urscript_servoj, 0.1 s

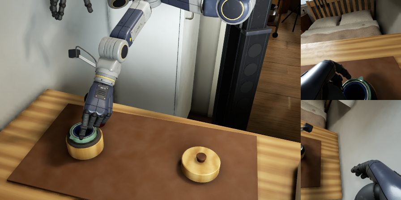R joints 4 77 -37 83 43 -101 24, 555 9 310, 2 7 -100, 90 44 5, 96, tips 15 -12 123, 21 106 124, 4 106 125, -13 107 122, -28 104 102. L joints -40 88 106 90 -88 -31 37, 586 332 93, 40 -7 -91, -19 -98 0, 46, tips 15 -5 125, 15 -88 125, 6 -44 67, -10 -41 59, -21 -40 53. Torso joints 584. Camera 583 1025 676, -22 -78 -59, -96 27 0
servoj([0.0732, 1.3432, -0.6430, 1.4452, 0.7427, -1.7661, 0.4184]) # right
rq_move(0) # right
set_thumb([0.015, -0.012, 0.123]) # right
set_index([0.021, 0.106, 0.124]) # right
set_middle([0.004, 0.106, 0.125]) # right
set_ring([-0.013, 0.107, 0.122]) # right
set_little([-0.028, 0.104, 0.102]) # right
servoj([-0.6984, 1.5345, 1.8500, 1.5717, -1.5326, -0.5325, 0.6377]) # left
rq_move(133) # left
set_thumb([0.015, -0.005, 0.125]) # left
set_index([0.015, -0.088, 0.125]) # left
set_middle([0.006, -0.044, 0.067]) # left
set_ring([-0.010, -0.041, 0.059]) # left
set_little([-0.021, -0.040, 0.053]) # left
set_torso([0.584])

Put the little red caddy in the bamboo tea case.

rq_move(131) # left
set_thumb([0.015, -0.005, 0.124]) # left
set_index([0.015, -0.089, 0.125]) # left
set_middle([0.006, -0.044, 0.072]) # left
set_ring([-0.010, -0.039, 0.063]) # left
set_little([-0.021, -0.040, 0.056]) # left
